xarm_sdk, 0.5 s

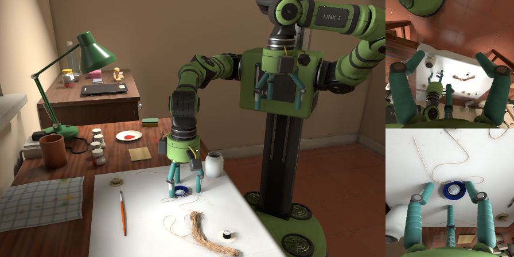R 640 -82 761, 5 -1 -100, 99 -14 5, 70. L 467 96 968, 0 0 -100, 0 100 0, 102. Camera 1219 288 1202, -80 -47 -37, -50 86 0
right.set_servo_cartesian([639.8, -81.9, 761.5, 177.3, 0.3, 81.9])
right.set_gripper_position(582)
left.set_servo_cartesian([467.1, 95.9, 967.7, -179.9, 0.0, -179.9])
left.set_gripper_position(850)

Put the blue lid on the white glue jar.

right.set_servo_cartesian([624.1, -79.0, 763.0, 179.8, 0.0, 81.9])
right.set_gripper_position(465)
left.set_servo_cartesian([467.2, 95.8, 967.7, -179.9, 0.0, -179.9])
